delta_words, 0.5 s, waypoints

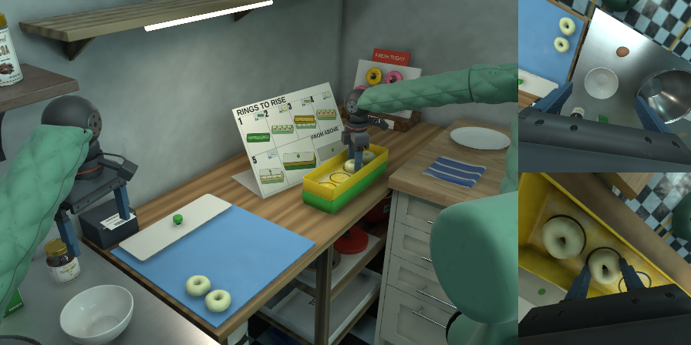R 287 684 1291, 0 100 0, 16 0 -99, 51. L -306 463 649, 0 100 0, -48 0 -88, 110. Base. Camera 759, -2 48 88, 100 4 0

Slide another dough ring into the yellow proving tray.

R down 5 tipaway 0 open 8 L right 0 B500501500
